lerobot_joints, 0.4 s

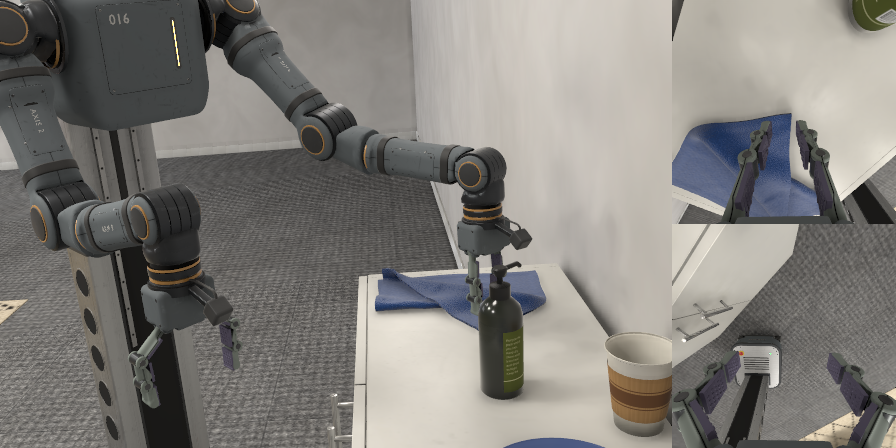R joints 22 0 83 0 -105 0, 533 -217 114, 0 0 -100, 0 -100 0, 106. L joints 36 11 51 10 -85 -18, 597 314 58, 4 -1 -100, -19 -98 0, 32. Torso joints 831. Camera 1273 -592 565, -72 62 -30, 67 74 -8
{"right_j1.pos": 22.0, "right_j2.pos": -0.1, "right_j3.pos": 83.3, "right_j4.pos": -0.2, "right_j5.pos": -105.1, "right_j6.pos": 0.0, "right_grip.pos": 100, "left_j1.pos": 35.9, "left_j2.pos": 11.0, "left_j3.pos": 50.7, "left_j4.pos": 9.9, "left_j5.pos": -84.6, "left_j6.pos": -17.8, "left_grip.pos": 30, "t1.pos": 831.0}

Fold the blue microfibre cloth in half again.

{"right_j1.pos": 22.1, "right_j2.pos": -0.1, "right_j3.pos": 83.0, "right_j4.pos": -0.1, "right_j5.pos": -105.1, "right_j6.pos": 0.0, "right_grip.pos": 100, "left_j1.pos": 35.9, "left_j2.pos": 10.9, "left_j3.pos": 49.2, "left_j4.pos": 9.7, "left_j5.pos": -82.8, "left_j6.pos": -19.1, "left_grip.pos": 30, "t1.pos": 831.0}
